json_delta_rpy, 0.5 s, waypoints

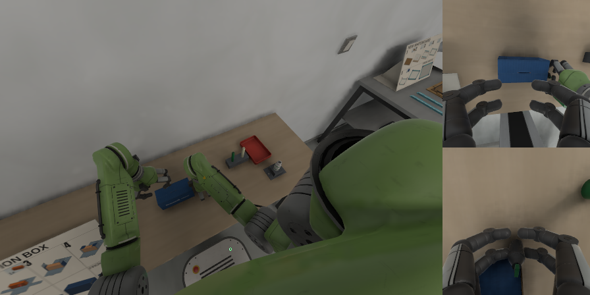R 404 -85 17, 0 0 -100, -100 3 0, 8, tips 18 -15 128, 18 10 127, -18 18 130, -18 -18 129. L 430 79 177, 0 -17 -99, 0 -99 17, 43, tips 18 30 131, 18 -29 130, -18 -30 130, -18 30 130. Base. Camera 96 -32 820, 50 -25 -83, -45 -89 0

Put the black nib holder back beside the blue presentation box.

{"right": {"position": {"x": -0.5, "y": 0.8, "z": -9.3}, "grip": 0.06, "thumb": {"thumb_x": 0.0, "thumb_y": 0.2, "thumb_z": -0.1}, "index": {"index_x": 0.0, "index_y": -0.2, "index_z": -0.2}, "middle": {"middle_x": 0.0, "middle_y": -6.6, "middle_z": -2.8}, "ring": {"ring_x": 0.0, "ring_y": 6.6, "ring_z": -2.8}}, "left": {"position": {"x": -0.3, "y": -0.2, "z": -0.3}, "grip": 0.35, "index": {"index_x": 0.0, "index_y": -0.2, "index_z": 0.1}, "middle": {"middle_x": 0.0, "middle_y": 0.3, "middle_z": -0.1}, "ring": {"ring_x": 0.0, "ring_y": 0.0, "ring_z": -0.1}}, "base": {"forward": 0.1, "left": 0.0, "turn_left": 0.0}}
